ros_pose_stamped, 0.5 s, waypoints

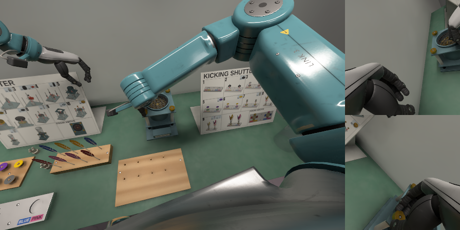R 485 -8 157, 0 0 -100, 100 -4 0, 17, tips 16 30 124, 21 61 125, 4 63 125. L 634 189 253, 0 0 -100, -59 80 0, 19, tips 15 -30 125, 21 -64 126, 4 -64 125. Base. Head -19 53. Camera 153 -24 536, 57 -20 -80, -33 -95 0
right_pose: {position: {x: 0.4854, y: -0.0082, z: 0.1573}, orientation: {x: 0.722, y: 0.692, z: 0.002, w: 0.001}}
right_gripper: {position: 0.0169}
right_thumb: {thumb_x: 0.0155, thumb_y: 0.0300, thumb_z: 0.1240}
right_index: {index_x: 0.0211, index_y: 0.0609, index_z: 0.1253}
right_middle: {middle_x: 0.0038, middle_y: 0.0629, middle_z: 0.1249}
left_pose: {position: {x: 0.6340, y: 0.1892, z: 0.2533}, orientation: {x: -0.313, y: 0.950, z: 0.000, w: 0.001}}
left_gripper: {position: 0.0194}
left_thumb: {thumb_x: 0.0150, thumb_y: -0.0298, thumb_z: 0.1245}
left_index: {index_x: 0.0212, index_y: -0.0643, index_z: 0.1258}
left_middle: {middle_x: 0.0037, middle_y: -0.0641, middle_z: 0.1251}
base: {forward: 0.0000, left: 0.0000, turn_left: 0.000}
head: {pan: -0.331, tilt: 0.921}

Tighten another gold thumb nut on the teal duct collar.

right_pose: {position: {x: 0.4854, y: -0.0082, z: 0.1572}, orientation: {x: 0.723, y: 0.691, z: 0.000, w: 0.002}}
right_gripper: {position: 0.0201}
right_thumb: {thumb_x: 0.0154, thumb_y: 0.0278, thumb_z: 0.1241}
right_index: {index_x: 0.0211, index_y: 0.0619, index_z: 0.1254}
right_middle: {middle_x: 0.0037, middle_y: 0.0639, middle_z: 0.1250}
left_pose: {position: {x: 0.6341, y: 0.1892, z: 0.2527}, orientation: {x: -0.312, y: 0.950, z: -0.001, w: 0.000}}
left_gripper: {position: 0.0195}
left_thumb: {thumb_x: 0.0150, thumb_y: -0.0299, thumb_z: 0.1245}
left_index: {index_x: 0.0212, index_y: -0.0647, index_z: 0.1258}
base: {forward: -0.0001, left: 0.0001, turn_left: 0.000}
head: {pan: -0.329, tilt: 0.921}
